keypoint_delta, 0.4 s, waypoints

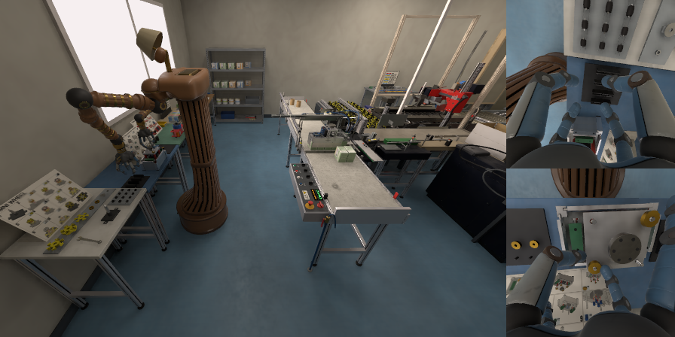R -1054 919 1700, 8 99 -9, -71 -1 -70, 37, tips 0 -25 178, 145 0 158, 10 32 181, -146 0 158. L -1002 905 1251, 0 100 0, -60 0 -80, 66, tips 0 42 179, 43 0 179, 0 -43 179, -43 0 179. Base. Camera 1101, 0 58 82, 100 0 0

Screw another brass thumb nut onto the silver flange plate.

R480502493493500508516500504t500500500i500500500m489493497r500500500 L499500501503500503498500496t500500500i500500500m500500500r499500500 B500500499
